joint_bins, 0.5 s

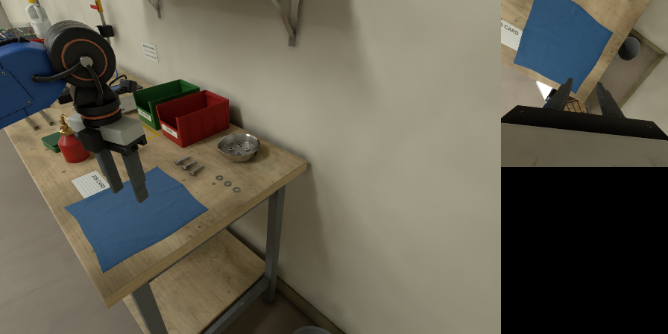R joints 55 -12 87 0 104 -30, 493 -385 162, 0 -1 -100, -41 -91 1, 59. Camera 54 -641 544, 81 0 -59, 0 -100 0

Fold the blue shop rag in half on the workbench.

131 98 180 129 106 184 70
